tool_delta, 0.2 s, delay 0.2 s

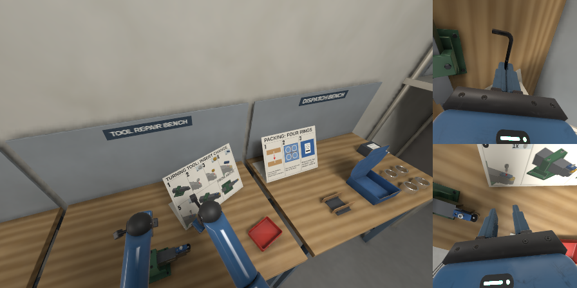R -66 725 358, -20 94 29, 66 -9 75, 34. L -299 730 354, -23 88 42, -18 -46 87, 6. Base. Camera 860, 0 62 79, 100 0 0

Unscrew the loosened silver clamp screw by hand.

R503409511513470480500 L563537521469477509494 B500500500
